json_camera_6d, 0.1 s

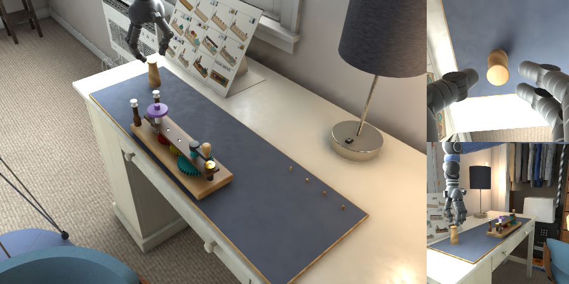R -203 -296 1190, 1 75 66, -88 32 -36, 48, tips 0 -36 177, 15 35 178, -15 35 178. Base. Camera 701, -1 -75 -66
{"arm": {"position": [-0.203, -0.296, 1.190], "rotation": [0.484, 0.572, -0.663, -0.875, 0.322, -0.361], "gripper": 0.048, "thumb": [0.000, -0.036, 0.177], "index": [0.015, 0.035, 0.178], "middle": [-0.015, 0.035, 0.178]}, "base": [0.000, 0.000, 0.000]}

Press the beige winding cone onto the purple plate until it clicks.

{"arm": {"position": [-0.203, -0.292, 1.197], "rotation": [0.490, 0.573, -0.657, -0.871, 0.333, -0.360], "gripper": 0.048, "thumb": [0.000, -0.036, 0.177], "index": [0.015, 0.035, 0.178], "middle": [-0.015, 0.034, 0.178]}, "base": [0.000, 0.000, 0.000]}
